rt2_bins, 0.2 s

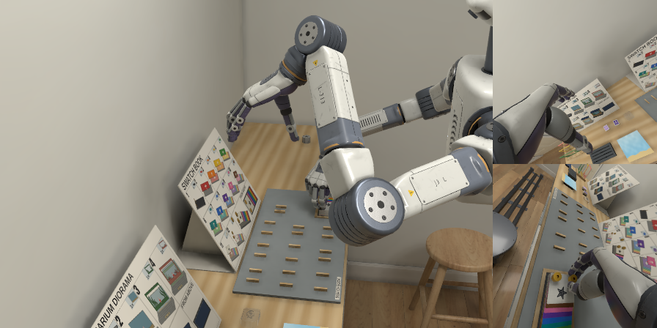R 440 -401 49, -1 -1 -100, 38 93 -1, 9, tips 14 35 124, 23 59 125, 6 59 125, -10 40 59, -21 40 54. L 518 247 549, 0 0 -100, -100 0 0, 96, tips 15 12 123, 21 -106 124, 4 -106 125, -13 -107 122, -28 -104 102. Base. Camera 329 1364 1015, 18 -89 -42, -98 -19 -2

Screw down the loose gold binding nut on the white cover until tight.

0 128 128 128 128 127 63 255 128 128 128 128 128 128 128 128 128 128 129 128 127 128 127 128 128 128 128 128 128 0 128 128 128 128 128 128 128 128 128 128 128 128 128 128 128 128 128 128
